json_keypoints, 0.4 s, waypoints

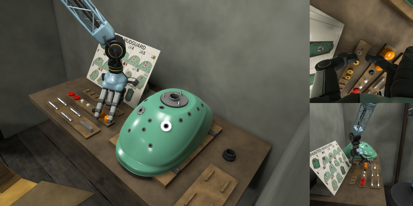R 663 154 35, -5 -2 -100, -91 -42 5, 20, tips 0 -23 158, 30 123 159, 0 21 160, -30 125 157. Base. Camera 148 -490 626, 64 52 -57, 66 -74 7
{"arm": {"points": [668.3, 156.5, 154.7, 680.7, 162.6, 33.8, 644.6, 145.7, 35.8], "thumb": [0.0, -22.6, 158.2], "index": [30.3, 122.9, 158.6], "middle": [0.0, 20.7, 160.2], "ring": [-30.3, 124.6, 156.9]}, "base": [0.0, 0.0, 0.000]}

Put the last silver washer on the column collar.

{"arm": {"points": [669.2, 160.1, 129.8, 681.8, 166.3, 8.9, 645.7, 149.3, 10.9], "thumb": [0.0, -22.5, 158.2], "index": [30.3, 125.4, 156.3], "ring": [-30.3, 124.6, 157.0]}}
